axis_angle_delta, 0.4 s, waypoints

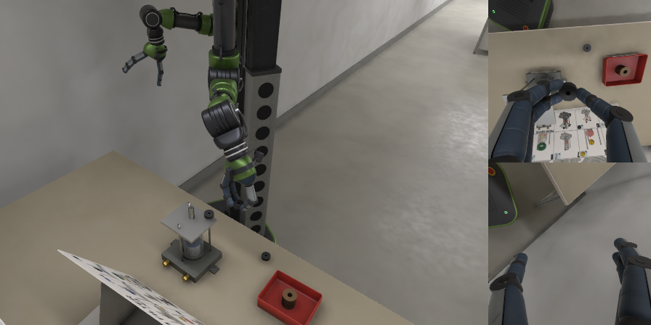R 269 -220 273, 52 0 -85, 85 0 52, 126, tips 0 -75 146, 12 74 147, -12 74 147. L 164 575 227, 0 0 -100, -37 93 0, 18, tips 0 18 144, 12 -18 146, -12 -17 146. Base. Camera 442 1222 882, -33 -73 -59, -92 38 4

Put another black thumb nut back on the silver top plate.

right position: 0.0 0.0 0.0; rotation: 0.90 0.40 0.17 0.1; index: 0.0 0.0 0.0; middle: 0.0 0.0 0.0
left position: 8.1 -7.5 0.7; rotation: -0.02 -0.03 1.00 12.4; gripper: 0.3; thumb: 0.0 -1.4 -0.6; index: 0.0 1.2 -0.4; middle: 0.0 1.2 -0.4
base: 0.0 0.0 0.0
